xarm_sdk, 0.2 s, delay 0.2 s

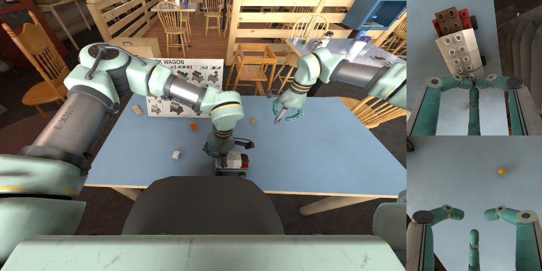R 535 -346 849, 0 0 -100, 73 -69 0, 40, tips 0 -28 133, 24 14 133, -25 14 133. L 356 -59 820, -3 0 -100, -97 -22 3, 9, tips 0 13 132, 11 -7 132, -10 -6 132. Base. Head 0 52. Camera 101 -2 1282, 62 0 -79, 0 -100 0
right.set_servo_cartesian([535.2, -345.8, 848.7, 180.0, -0.2, 46.7])
right.set_gripper_position(241)
right.move_thumb(0.0, -28.4, 133.3)
right.move_index(24.0, 13.9, 132.9)
right.move_middle(-24.6, 14.1, 132.9)
left.set_servo_cartesian([356.0, -59.4, 820.1, 178.1, 0.3, -77.0])
left.set_gripper_position(52)
left.move_thumb(0.0, 12.6, 132.3)
left.move_index(10.7, -6.6, 132.2)
left.move_middle(-10.2, -6.1, 132.4)
base.move(0.0, 0.0, 0.0)
head.move(0.0, 51.6)

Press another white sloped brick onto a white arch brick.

right.set_servo_cartesian([535.2, -345.8, 848.7, 179.9, -0.1, 46.7])
right.move_thumb(0.0, -27.9, 133.4)
right.move_index(24.2, 13.8, 132.8)
right.move_middle(-23.9, 13.8, 133.2)
left.set_servo_cartesian([356.2, -59.2, 823.7, 178.1, 0.3, -77.0])
left.set_gripper_position(62)
left.move_thumb(0.0, 13.1, 132.2)
left.move_index(11.7, -7.1, 132.2)
left.move_middle(-11.1, -6.7, 132.5)
head.move(0.1, 51.6)
